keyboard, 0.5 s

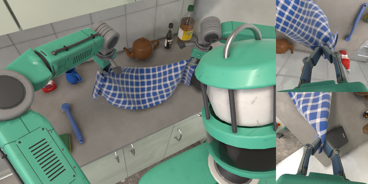R 250 644 662, -9 97 22, 31 -18 93, 4. L -136 588 561, -14 96 24, -63 10 -77, 5. Base. Camera 884, 0 80 60, 100 0 0

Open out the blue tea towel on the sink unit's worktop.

R> r1 x4 L> x5
